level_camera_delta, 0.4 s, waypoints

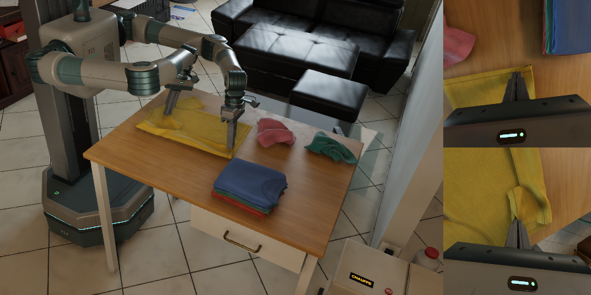R -156 934 1401, -28 94 -19, -78 -34 -52, 2. L 104 937 1206, 1 98 -17, -39 -15 -91, 3. Base. Camera 1728, 5 62 78, 100 -7 0

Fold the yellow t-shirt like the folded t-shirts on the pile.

R500500500500500500515 L500499500500500500504
